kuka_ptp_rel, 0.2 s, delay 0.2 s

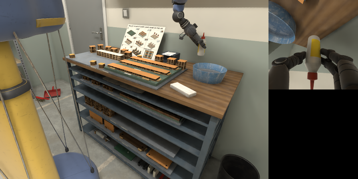R joints 94 68 -120 90 -75 -45 106, 700 -848 1056, 13 -71 -69, 98 18 0, 36, tips 0 -31 176, 15 30 178, -15 25 178. Torso joints 919. Base. Camera -480 -688 1267, 85 24 -46, 28 -96 1

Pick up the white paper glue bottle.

PTP_REL {A1 0.22, A2 0.14, A3 -0.94, A4 6.74, A5 1.20, A6 -3.48, A7 -1.02}
GRIP(21.3)
